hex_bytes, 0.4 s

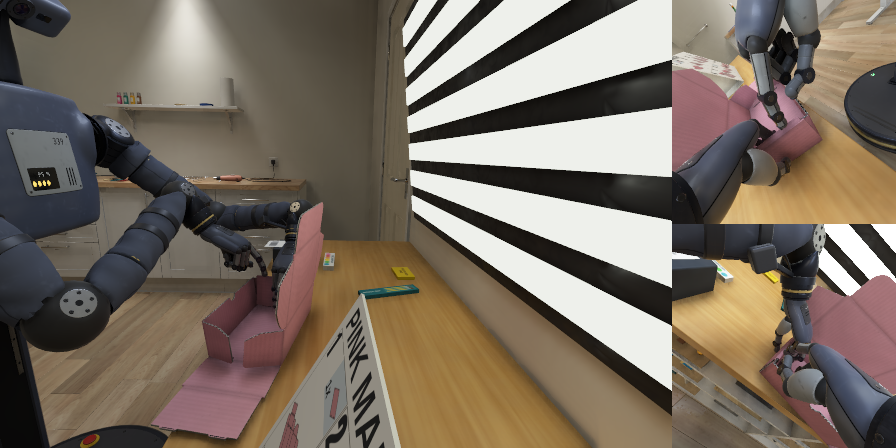R -234 290 705, 2 100 1, 100 -2 10, 0, tips 33 78 94, 28 112 120, 5 40 64, -10 37 59, -22 38 54. L -126 350 733, 0 100 0, 19 0 98, 19, tips 15 -49 121, 20 -86 129, 5 -81 123, -12 -88 121, -28 -89 109. Base. Camera 376, 0 22 98, 100 -2 0

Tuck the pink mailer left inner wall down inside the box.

7FC800848802808801FFF8008008007FF7F18118008008008008008008008008007FF7FF80D800800800F4C800800800800800800800800800800800800800800800800800800
